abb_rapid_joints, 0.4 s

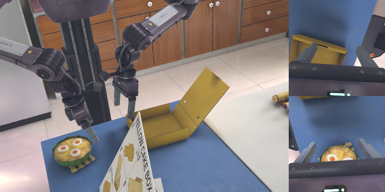R joints 67 37 -91 89 -62 -9 51, 479 -102 860, 2 25 -97, 100 -7 1, 103. L joints 54 30 -77 96 -73 -26 63, 420 33 864, 3 -21 -98, -99 -14 0, 96. Torso joints 811. Base. Camera 1404 -218 1534, -81 28 -53, 38 92 -9
T_ROB_R: MoveAbsJ [67.0,37.3,-91.0,89.0,-62.1,-9.3,50.6], vmax, fine, tool0;
T_ROB_R: g_MoveTo 103.5;
T_ROB_L: MoveAbsJ [54.0,29.9,-77.1,96.1,-73.4,-26.5,63.5], vmax, fine, tool0;
T_ROB_L: g_MoveTo 96.1;
Set_torso [811.2];
Set_base [0.0,0.0,0.0];

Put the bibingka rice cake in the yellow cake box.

T_ROB_R: MoveAbsJ [66.4,48.2,-90.8,91.4,-61.8,-6.6,42.8], vmax, fine, tool0;
T_ROB_R: g_MoveTo 106.5;
T_ROB_L: MoveAbsJ [58.5,12.6,-79.6,76.6,-73.8,-25.0,55.6], vmax, fine, tool0;
T_ROB_L: g_MoveTo 105.1;
Set_base [0.0,-0.2,0.0];
